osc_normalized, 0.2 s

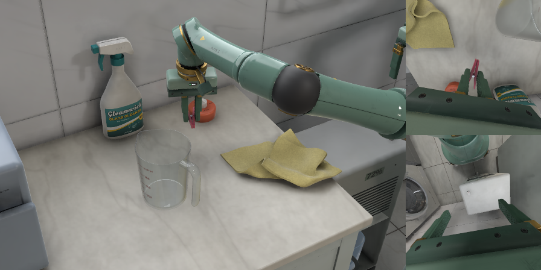R 377 6 935, 0 0 -100, 0 100 0, 110. L 496 590 909, 1 0 -100, 36 93 0, 17. Camera -478 1116 1750, 67 -39 -63, -49 -87 1

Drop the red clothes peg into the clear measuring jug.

[0.000, 0.000, 0.000, 0.000, 0.000, 0.000, -1.00, -0.027, 0.017, 0.141, 0.000, 0.009, 0.051, 0.72]
